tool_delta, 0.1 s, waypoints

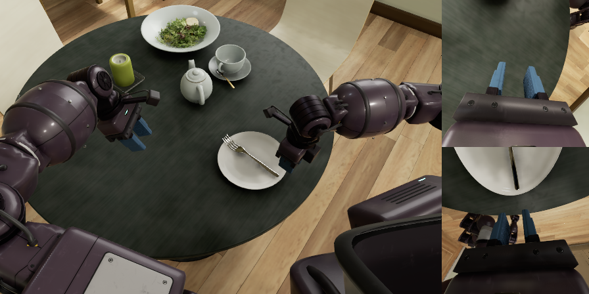R 193 699 480, -4 100 4, 65 0 76, 26. L -173 648 502, 45 89 -9, -19 0 -98, 36. Camera 820, 2 80 60, 100 -3 0

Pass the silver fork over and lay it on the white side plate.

R472496479500499500500 L500500501500500499500
